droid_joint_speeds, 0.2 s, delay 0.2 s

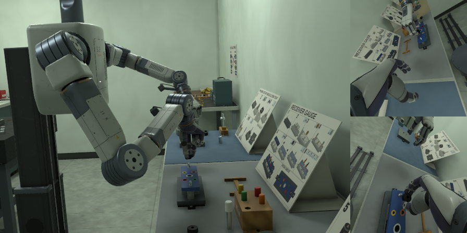R joints 26 10 -53 110 33 -79 -6, 402 87 117, 0 -1 -100, 37 93 -1, 21, tips 16 28 124, 24 63 125, 7 63 125, -10 42 56, -22 41 51. L joints 77 89 -101 107 119 -46 -66, 410 387 163, 0 0 -100, -43 90 0, 68, tips 15 -5 124, 23 -88 125, 6 -88 125, -10 -40 65, -22 -39 59. Torso joints 840. Base. Camera 394 -1227 475, -3 99 -16, 100 2 -5

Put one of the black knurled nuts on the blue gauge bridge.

[0.00, -0.02, -0.02, -0.04, -0.02, 0.03, -0.03, 0.94, 0.000, 0.000, 0.000, 0.000, 0.000, 0.000, 0.000, 0.000, 0.000, 0.000, 0.000, 0.000, 0.000, 0.000, 0.000, 0.00, -0.01, 0.00, -0.02, 0.02, -0.01, -0.02, 0.29, 0.000, 0.000, 0.000, 0.000, 0.000, 0.000, 0.000, 0.000, 0.000, 0.000, 0.000, 0.000, 0.000, 0.000, 0.000, -0.001, 0.000, 0.000, 0.00]
